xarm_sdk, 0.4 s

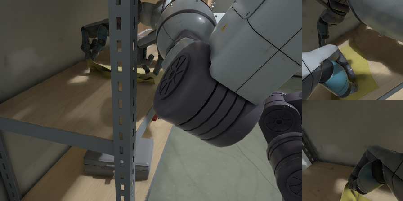R 784 -200 517, -6 69 -72, 99 14 5, 0, tips 18 47 154, 26 60 154, 9 56 79. L 565 -259 476, -2 -9 -100, -99 11 1, 4, tips 21 -41 153, 24 -75 155, 9 -55 92. Camera 359 517 757, 22 -86 -45, -96 -27 4
right.set_servo_cartesian([783.7, -199.7, 517.4, 175.7, -43.4, 101.3])
right.set_gripper_position(0)
right.move_thumb(17.5, 47.3, 153.5)
right.move_index(26.4, 59.7, 153.5)
right.move_middle(8.8, 55.9, 78.6)
left.set_servo_cartesian([565.2, -259.3, 475.5, 179.5, -5.1, -96.0])
left.set_gripper_position(28)
left.move_thumb(21.0, -40.8, 153.1)
left.move_index(23.8, -75.4, 154.9)
left.move_middle(8.9, -54.7, 92.4)

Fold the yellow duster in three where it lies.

right.set_servo_cartesian([784.4, -197.0, 517.4, 175.6, -43.4, 101.3])
right.set_gripper_position(4)
right.move_thumb(22.5, 62.8, 149.0)
right.move_index(27.9, 48.4, 149.1)
right.move_middle(8.9, 55.7, 78.4)
left.set_servo_cartesian([564.6, -257.3, 473.3, 179.5, -5.1, -96.0])
left.set_gripper_position(26)
left.move_thumb(21.0, -41.6, 153.3)
left.move_index(23.8, -74.9, 155.0)
left.move_middle(8.9, -54.2, 91.9)
